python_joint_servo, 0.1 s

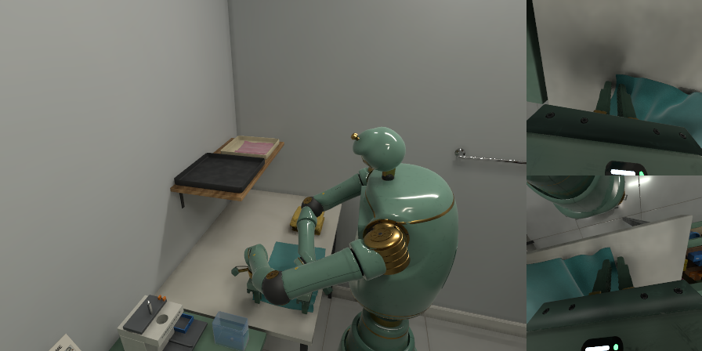R joints 69 -8 -105 87 91 -94 130, 297 110 14, 0 1 -100, 1 100 1, 13. L joints 75 23 -98 81 96 -86 -92, 484 111 14, 0 1 -100, 0 -100 -1, 12. Torso joints 340. Base. Camera 147 1006 1010, 29 -86 -43, -95 -30 -3
right.servo_j([1.202, -0.136, -1.834, 1.526, 1.581, -1.637, 2.270])
right.gripper.move(0.013)
left.servo_j([1.301, 0.399, -1.704, 1.418, 1.675, -1.495, -1.610])
left.gripper.move(0.012)
torso.move(0.340)
base.move(0.000, 0.000, 0.000)

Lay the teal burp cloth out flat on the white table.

right.servo_j([1.195, -0.155, -1.832, 1.500, 1.579, -1.633, 2.261])
right.gripper.move(0.012)
left.servo_j([1.298, 0.415, -1.706, 1.423, 1.672, -1.494, -1.619])
